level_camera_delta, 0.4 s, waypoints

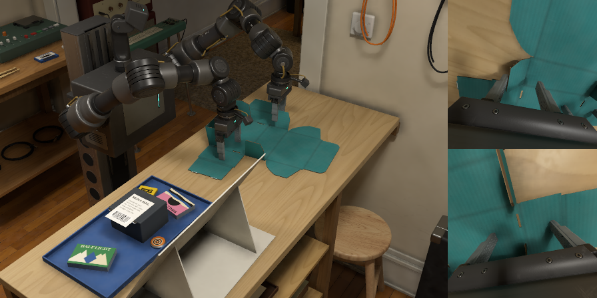R 8 1014 1502, 5 100 -2, -46 0 -89, 110. L 183 978 1660, -3 100 -6, -45 -7 -89, 58. Base. Camera 1879, -1 56 83, 100 1 0

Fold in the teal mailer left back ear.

R501510499500500500501 L491491478498501501482 B500500500
